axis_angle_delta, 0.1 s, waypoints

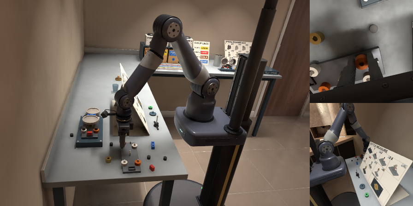R 466 113 43, 0 0 -100, 0 -100 0, 25. Base. Camera 554 989 676, -22 -88 -43, -98 19 11

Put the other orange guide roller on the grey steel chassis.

position: 0.1 0.0 -0.8; rotation: -0.01 -0.56 -0.83 0.3; gripper: 1.5
base: 0.1 0.0 0.0
